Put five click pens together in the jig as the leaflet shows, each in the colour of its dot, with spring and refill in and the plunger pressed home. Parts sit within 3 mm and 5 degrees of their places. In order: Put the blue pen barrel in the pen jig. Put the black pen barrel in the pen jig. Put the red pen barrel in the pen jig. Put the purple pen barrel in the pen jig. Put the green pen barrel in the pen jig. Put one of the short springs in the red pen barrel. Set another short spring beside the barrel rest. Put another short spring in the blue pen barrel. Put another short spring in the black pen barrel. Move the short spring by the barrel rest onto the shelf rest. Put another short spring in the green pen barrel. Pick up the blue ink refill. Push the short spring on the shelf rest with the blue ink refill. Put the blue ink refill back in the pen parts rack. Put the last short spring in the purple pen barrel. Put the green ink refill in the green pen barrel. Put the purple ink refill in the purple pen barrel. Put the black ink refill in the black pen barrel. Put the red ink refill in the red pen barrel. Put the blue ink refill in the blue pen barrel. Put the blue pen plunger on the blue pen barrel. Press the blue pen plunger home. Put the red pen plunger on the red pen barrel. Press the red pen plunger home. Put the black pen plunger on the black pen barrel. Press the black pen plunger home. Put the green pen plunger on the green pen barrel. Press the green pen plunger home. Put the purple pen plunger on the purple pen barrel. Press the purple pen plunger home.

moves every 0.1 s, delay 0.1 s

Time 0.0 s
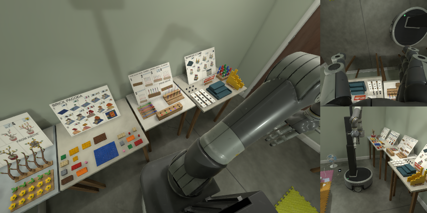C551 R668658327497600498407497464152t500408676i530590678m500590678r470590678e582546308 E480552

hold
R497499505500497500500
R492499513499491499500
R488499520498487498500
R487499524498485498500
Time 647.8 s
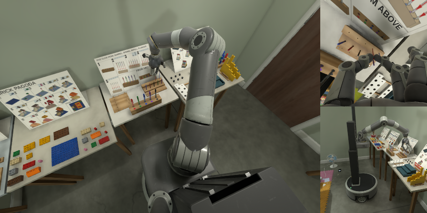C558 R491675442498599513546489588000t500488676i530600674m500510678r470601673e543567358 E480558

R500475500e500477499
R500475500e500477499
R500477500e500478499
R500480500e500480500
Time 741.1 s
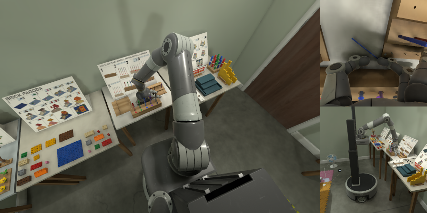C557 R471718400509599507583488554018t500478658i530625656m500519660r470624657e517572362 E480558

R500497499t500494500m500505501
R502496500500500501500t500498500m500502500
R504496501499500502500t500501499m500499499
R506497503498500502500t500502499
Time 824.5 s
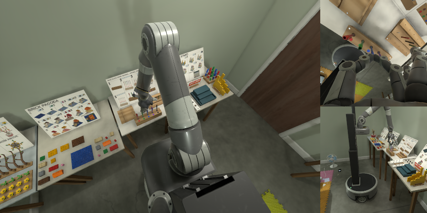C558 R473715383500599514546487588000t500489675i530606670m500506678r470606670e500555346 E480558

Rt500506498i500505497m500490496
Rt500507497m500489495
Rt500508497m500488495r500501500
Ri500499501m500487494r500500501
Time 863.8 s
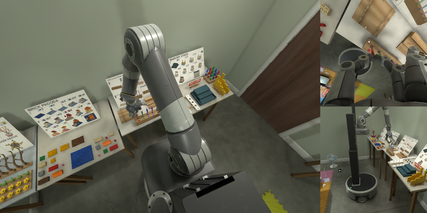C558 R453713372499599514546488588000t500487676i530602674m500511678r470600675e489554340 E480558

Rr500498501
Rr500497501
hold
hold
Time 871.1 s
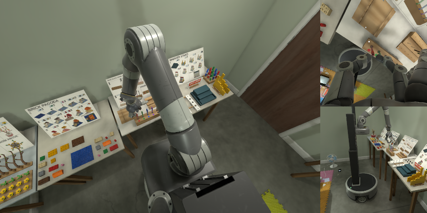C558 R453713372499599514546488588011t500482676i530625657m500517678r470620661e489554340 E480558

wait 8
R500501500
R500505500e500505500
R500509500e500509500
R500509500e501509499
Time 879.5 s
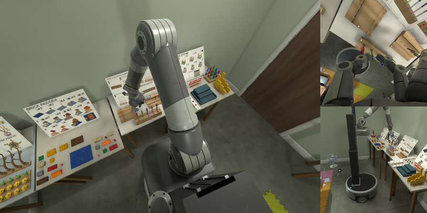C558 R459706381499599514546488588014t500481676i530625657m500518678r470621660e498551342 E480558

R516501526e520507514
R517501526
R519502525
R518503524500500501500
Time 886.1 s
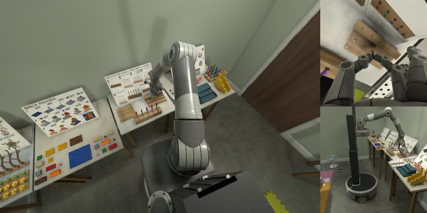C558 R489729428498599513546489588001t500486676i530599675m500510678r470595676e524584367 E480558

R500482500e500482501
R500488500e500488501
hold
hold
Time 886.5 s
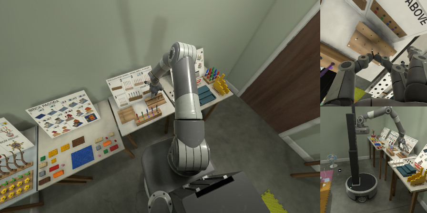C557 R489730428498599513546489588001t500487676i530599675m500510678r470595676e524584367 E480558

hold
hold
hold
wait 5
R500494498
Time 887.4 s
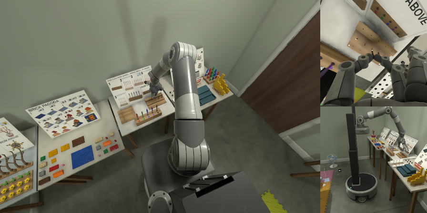C558 R489730428498599513546489588001t500487676i530599675m500510678r470595676e524583367 E480558

R500487497
R500481495
R501479493
R502478492
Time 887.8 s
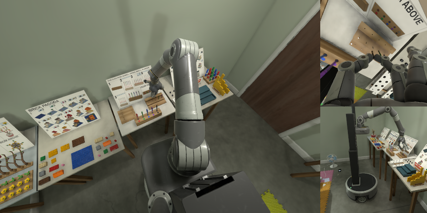C558 R489723426498599514546489588001t500487676i530599675m500510678r470595676e524579365 E480558

R502478490501500499500
R501479487
R501479485
R502480484
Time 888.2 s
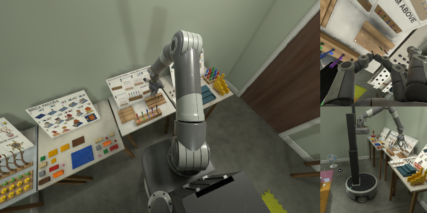C558 R490714422499599515546487588001t500487676i530599675m500510678r470595676e524569361 E480558

R502481484
R502484482
R502487480500500499500
R503491479
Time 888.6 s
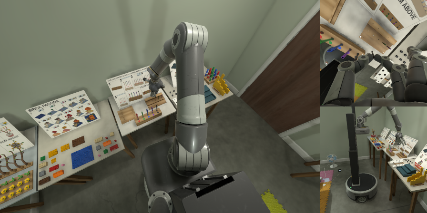C558 R491706414499599515546487588001t500487676i530599675m500510678r470595676e525560355 E480558

R504494478e502487489
R504495476500500500500e502487489
R504495476
R503497478
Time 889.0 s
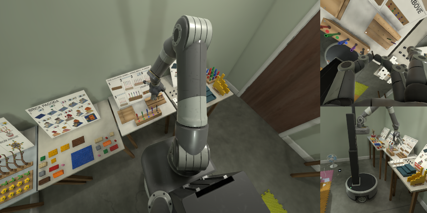C558 R492703404499599516546486588001t500487676i530599675m500510678r470595676e524553349 E480558

R502499480
R502502484
R501503487
R501503491
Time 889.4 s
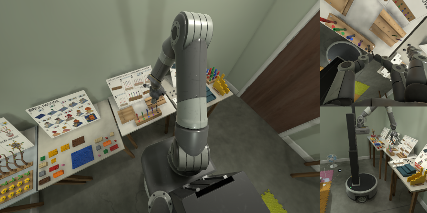C558 R493703396500599516546486588001t500487676i530599675m500510678r470595676e523549345 E480558

R501503494
R501502497
hold
hold
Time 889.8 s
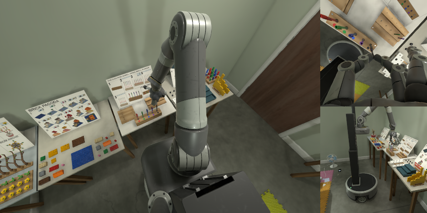C558 R494704394500599516546486588001t500487676i530599675m500510678r470595676e521548345 E480558

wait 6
R500501500
R499502500
R499503500
R500503500
R500502500
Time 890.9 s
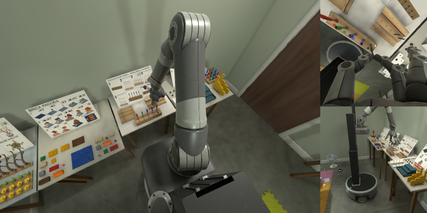C558 R493705394500599516546486588001t500487676i530599675m500510678r470595676e521549345 E480558

R500501500
hold
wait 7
R500503500e500503500
R500507500e500507500
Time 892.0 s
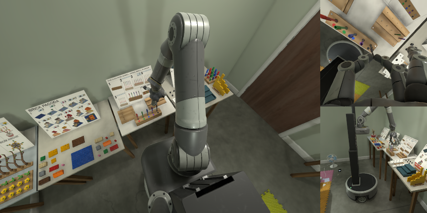C558 R493706394500599516546486588001t500487676i530599675m500510678r470595676e521549346 E480558

R500508500e500508500
Re500504500
hold
hold
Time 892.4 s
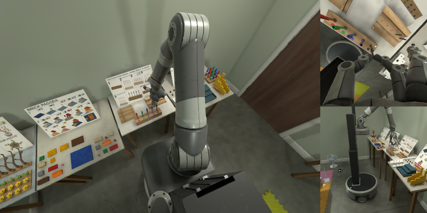C558 R493706394500599516546486588001t500487676i530599675m500510678r470595676e521549346 E480558

hold
hold
hold
hold
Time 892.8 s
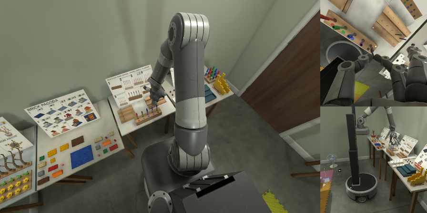C558 R493706394500599516546486588001t500487676i530599675m500510678r470595676e521549346 E480558

hold
hold
hold
R500502500
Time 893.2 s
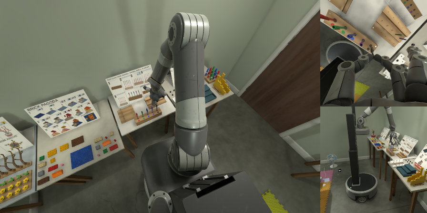C558 R493706394500599516546486588001t500487676i530599675m500510678r470595676e521549346 E480558

R500508500e500508500
R500514500e500514499
R500515500e501516498
R500509500e501510499
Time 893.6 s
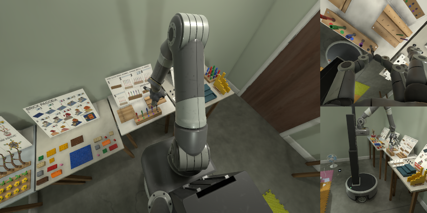C558 R493706394500599516546486588001t500487676i530599675m500510678r470595676e520549346 E480558

Re500504500
hold
R500501500
hold
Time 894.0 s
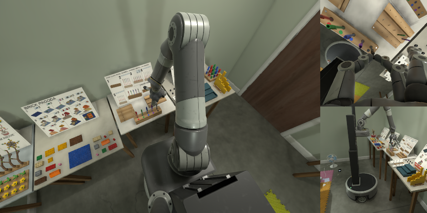C558 R493705394500599516546486588001t500487676i530599675m500510678r470595676e521549346 E480558

hold
hold
hold
hold
hold
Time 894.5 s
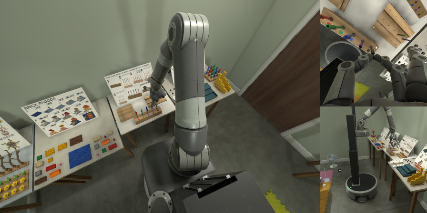C558 R493706394500599516546486588001t500487676i530599675m500510678r470595676e520549346 E480558

hold
hold
Rt500505498m500491496
Rt500502499m500496498
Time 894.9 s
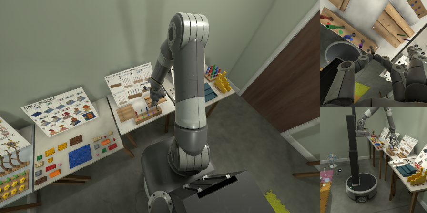C558 R493706394500599516546486588001t500487676i530599675m500510678r470595676e520549346 E480558

Rt500499500m500501500
Rt500498500m500502500
Rt500497500m500503500
Rt500496500m500504500
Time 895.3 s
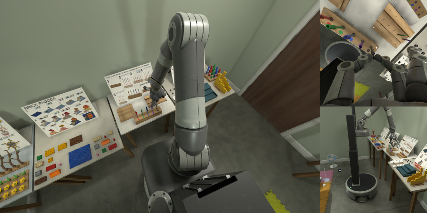C558 R493706394500599516546486588003t500485676i530599675m500512679r470595676e520549346 E480558

hold
Rt500498500i500512492m500503500r500514493
Ri500515491r500520489
Ri500516490r500522486
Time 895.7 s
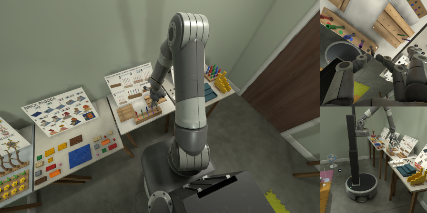C558 R493706394500599516546486588010t500482676i530601674m500516678r470597675e520549346 E480558

Ri500515489r500515489
Rr500511491
hold
Ri500505496r500504496
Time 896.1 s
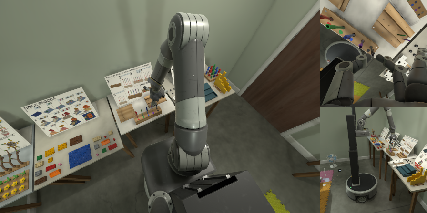C558 R493706394500599516546486588011t500482676i530620662m500517678r470620661e520549346 E480558

Ri500505496r500502498
Ri500503497
hold
Ri500502498r500501500
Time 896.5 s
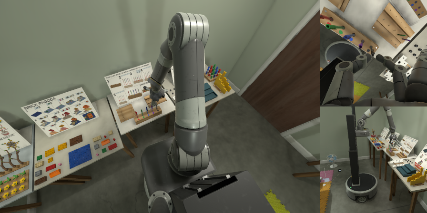C558 R493706394500599516546486588011t500482676i530624658m500517678r470624657e520549346 E480558

Rt500501500i500503497m500498500
Rt500505500i500503497m500494500
hold
Rt500505500m500494500
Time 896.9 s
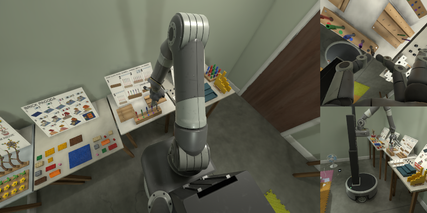C558 R493706394500599516546486588009t500483676i530622660m500515678r470625657e520549346 E480558

Rt500505500m500494500
Rt500505500
Rt500504499m500494498
Rt500513494i500501499m500480490r500497503
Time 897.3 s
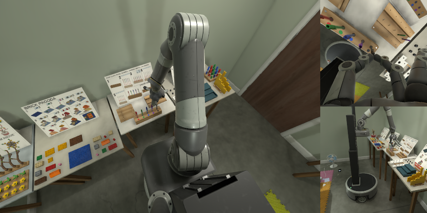C558 R493706394500599516546486588000t500488676i530621661m500509679r470625657e520549346 E480558

Rt500509496i500499501m500485493r500495504
Rt500505498i500499501m500491496r500495505
R500502500t500505498
R500508500t500506498m500490496r500495503e500508500
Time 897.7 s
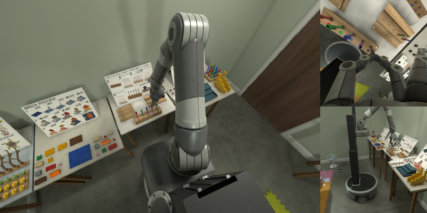C558 R493706394500599516546486588000t500490676i530619662m500506678r470620661e520549346 E480558

R500513500t500505498m500492497r500496503e501513499
R500511500e501512499
R501508499e500507501
Ri500501499e499505503
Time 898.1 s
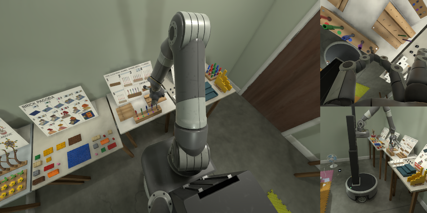C557 R493704394499599516546486588000t500490675i530619662m500506677r470616664e521548345 E480558

Rr500501499
hold
hold
hold
hold
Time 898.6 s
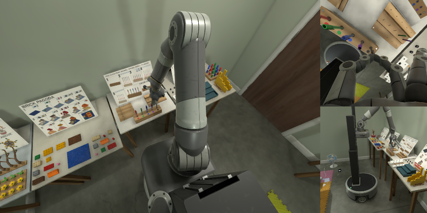C557 R493704394499599516546486588000t500491675i530618663m500506677r470617663e521548345 E480558

hold
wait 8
R500503499e498500504
R500497499e498494504
R501491500e499489503
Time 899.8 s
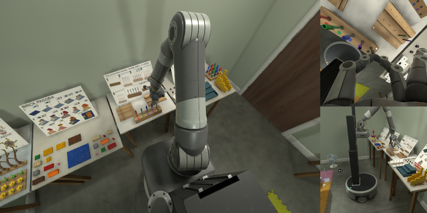C557 R493704394500599516546486588000t500491675i530618663m500506678r470617663e521548345 E480558

R501490500e500489501
Re500495501
Rt500505498i500502498m500492496r500499501
Rt500506498m500491496
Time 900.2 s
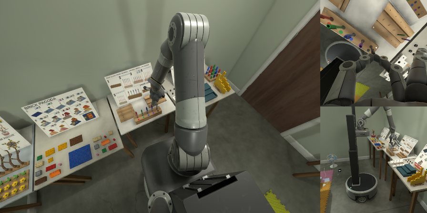C557 R493706394500599516546486588000t500490675i530618663m500506678r470617663e520549346 E480558

R500499500i500501499m500490495r500498502
Rt500507497m500488495r500497502
Rm500489495
Rt500502498i500505496m500495497r500502499
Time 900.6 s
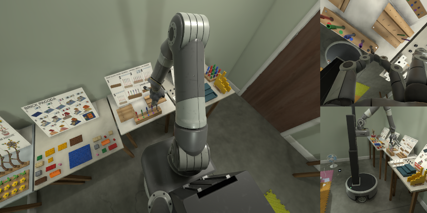C558 R493706394500599516546486588000t500490675i530615665m500506678r470616664e521549346 E480558

Rt500495500i500509492m500505499r500508494
Rt500491500m500511500r500510492
Rt500491501i500508493
Ri500505496
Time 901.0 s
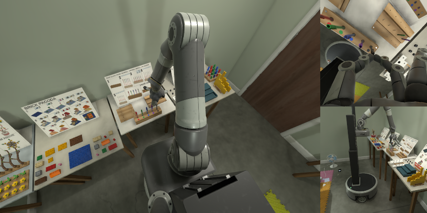C558 R493706394500599516546486588000t500487675i530619662m500509677r470620662e521549346 E480558

Ri500505496r500504496
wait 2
Rr500504496
Ri500502498r500503497
hold
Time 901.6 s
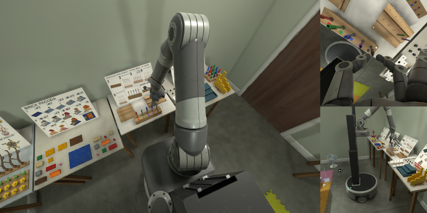C558 R493706394500599516546486588012t500481676i530623659m500516678r470621661e521549346 E480558

hold
hold
Rr500503497
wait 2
Rr500503497
hold
Rr500503497
R500504500r500506494e500505500
R500509500e500510500
R500510500e500510500
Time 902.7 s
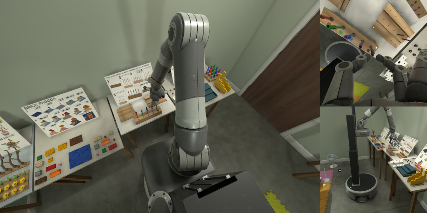C557 R493706394500599516546486588012t500481676i530623659m500516678r470618663e521549346 E480558

R500505500e500505500
Re500501500
Rr500506495
Rr500503497
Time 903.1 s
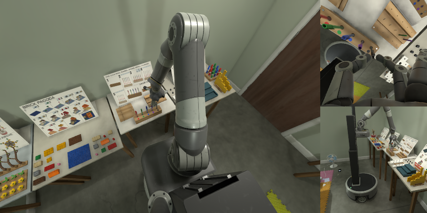C558 R493706394500599516546486588012t500481676i530623659m500516678r470619662e521549346 E480558

Rr500503497
Rt500505500i500502498m500497500r500503497
Rm500496500
Rt500505500m500496500
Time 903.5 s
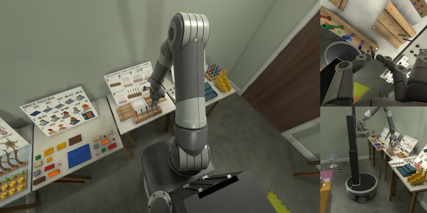C558 R493706394500599516546486588011t500481676i530623659m500516678r470622659e521549346 E480558

Rt500505500m500496500
Rt500505500m500496500
Rt500501500m500499500
Rt500503498i500501499m500495497r500498502
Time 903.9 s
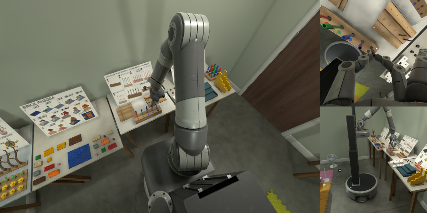C558 R493706394500599516546486588002t500487676i530622659m500513679r470624657e521549346 E480558

Rt500505497i500497503m500491496r500493506
Ri500493506
Rt500506498i500491507r500492506
Rt500505498i500491507r500492506
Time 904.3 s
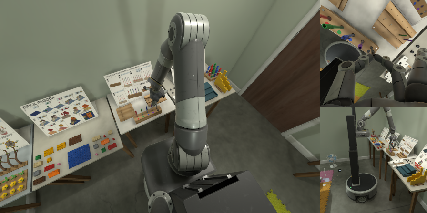C558 R493706394500599516546486588001t500487676i530618663m500512677r470619662e521549346 E480558

Ri500493505m500492497r500492506
Ri500495503r500492505
Rr500492505
Ri500497502r500492505
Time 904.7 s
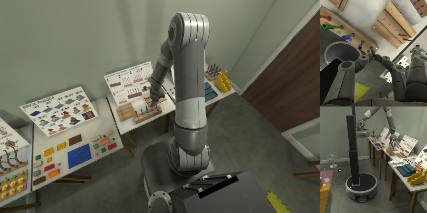C558 R493706394500599516546486588001t500487676i530608670m500512678r470609669e521549346 E480558

Ri500494503r500492505
Rr500492504
hold
Ri500495502r500496502
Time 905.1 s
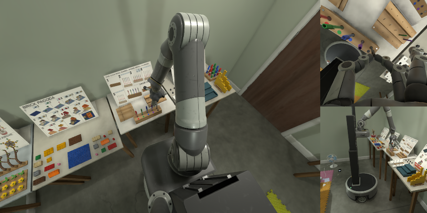C558 R493706394500599516546486588001t500487676i530602673m500512678r470599674e521549346 E480558

Ri500494503r500496502
hold
R500498500i500496502
R500495500e500495500
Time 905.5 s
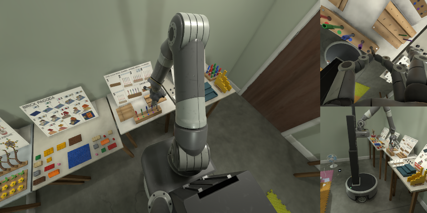C558 R493706394500599516546486588001t500487676i530597676m500512678r470595676e521549346 E480558

R500493500e499493500
Re499496500
hold
hold
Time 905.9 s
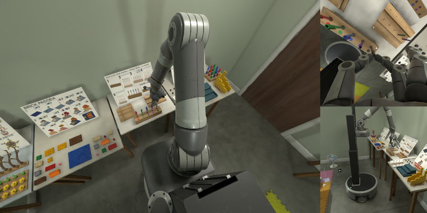C558 R493706394500599516546486588001t500487676i530595676m500512678r470595677e521549346 E480558

hold
hold
hold
hold
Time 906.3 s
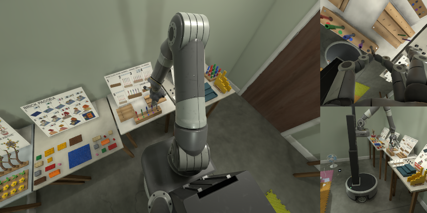C558 R493706394500599516546486588001t500487676i530595676m500512678r470595677e521549346 E480558

hold
hold
hold
hold
